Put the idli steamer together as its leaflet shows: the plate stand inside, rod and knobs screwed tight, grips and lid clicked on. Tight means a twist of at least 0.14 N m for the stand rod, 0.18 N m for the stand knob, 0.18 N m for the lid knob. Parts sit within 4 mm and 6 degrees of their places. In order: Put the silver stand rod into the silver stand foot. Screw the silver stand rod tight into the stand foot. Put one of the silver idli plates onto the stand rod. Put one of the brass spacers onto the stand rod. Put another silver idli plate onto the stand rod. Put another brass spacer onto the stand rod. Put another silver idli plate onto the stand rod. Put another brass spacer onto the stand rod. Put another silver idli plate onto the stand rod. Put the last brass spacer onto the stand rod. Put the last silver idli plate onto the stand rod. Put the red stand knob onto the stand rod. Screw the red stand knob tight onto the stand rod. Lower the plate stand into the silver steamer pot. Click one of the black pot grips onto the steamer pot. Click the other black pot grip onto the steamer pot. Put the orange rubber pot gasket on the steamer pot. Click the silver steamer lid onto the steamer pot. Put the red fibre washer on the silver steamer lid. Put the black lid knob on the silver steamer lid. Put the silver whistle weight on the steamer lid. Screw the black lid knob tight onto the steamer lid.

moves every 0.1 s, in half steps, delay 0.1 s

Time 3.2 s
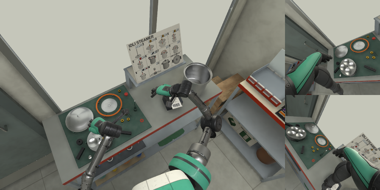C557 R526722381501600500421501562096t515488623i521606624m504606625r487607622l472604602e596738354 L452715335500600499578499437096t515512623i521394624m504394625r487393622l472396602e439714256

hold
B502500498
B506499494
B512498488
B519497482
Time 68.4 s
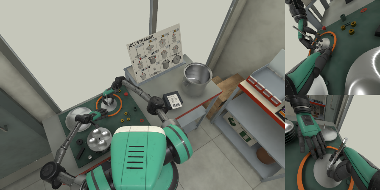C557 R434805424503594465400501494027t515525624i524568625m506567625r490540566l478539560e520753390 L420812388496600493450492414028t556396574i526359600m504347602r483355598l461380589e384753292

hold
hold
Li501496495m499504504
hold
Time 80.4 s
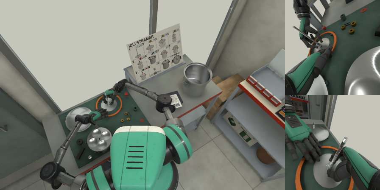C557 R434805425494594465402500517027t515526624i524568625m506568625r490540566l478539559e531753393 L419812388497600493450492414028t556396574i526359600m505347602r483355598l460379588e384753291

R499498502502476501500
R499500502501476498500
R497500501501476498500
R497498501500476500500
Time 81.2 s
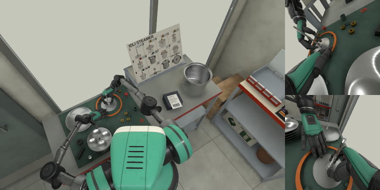C557 R434805425506594465401500485027t515526624i524568625m506568625r490540566l478539559e506746385 L419812388497600493450492414028t556396574i526359600m505347602r483355598l460379588e384753292

hold
Lm499503504
Rt500503500i500496500m500495500
R500500500t500504500
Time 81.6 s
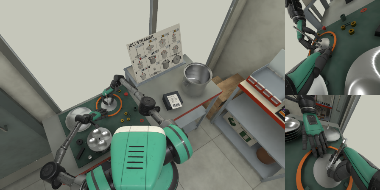C557 R434805425506594465401501485026t515526624i524567625m506568625r490540566l478539559e506746385 L419812388496600493450492414028t556396574i526359600m504346602r483355598l460379588e384753292

R502498501i500496500m500495500
Rt500503500i500496500m500495500 Lm500503503
R502500501498502499500t500503500i500496500
Rt500503500i500496500
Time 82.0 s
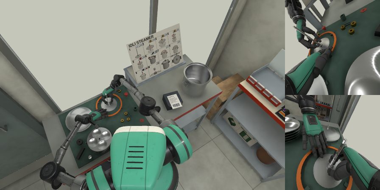C557 R434804425506594465401501485016t515531624i524562625m506562626r490540566l478539559e507746385 L419812388497600493450492414028t556396574i526359600m504346602r483355598l460379588e384753291

R500502500500506500500t500503500i500499500m500497499
R503504499500512500500t500501500i500499500 Lm500503504
R506504501500524500500t501505498i499497499m500496498r500500499l500500499
R506506501500538500500t501510496i499495498m499494497r500500497l501500497e600524532
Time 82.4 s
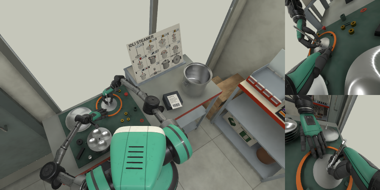C557 R434804425503594465400501495012t515533624i524560625m507561625r490540566l478539559e518750390 L419812388497600493450492414028t556396574i526359600m505346602r483355598l460379588e384753291

R507506499500550500500t501512496i499494498m499493497 Lm499502503
R508506497500560500500i499493498m500496499r500500497l501501497
R508506497500568500500i499494498m500495499r500500497l501500498 Lm500503503
R506508496499572502500l500500498 Lm500504504
